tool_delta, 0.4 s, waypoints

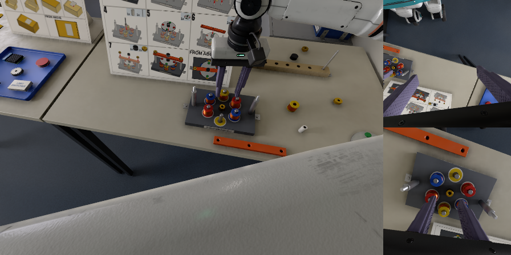R 112 411 365, 0 100 1, -100 0 2, 48. L -262 29 207, 0 100 0, -97 0 -24, 128. Base. Head -14 60. Camera 511, 0 87 50, 100 0 0

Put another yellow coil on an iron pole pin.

R476355511500500500500 L500500500500500500500
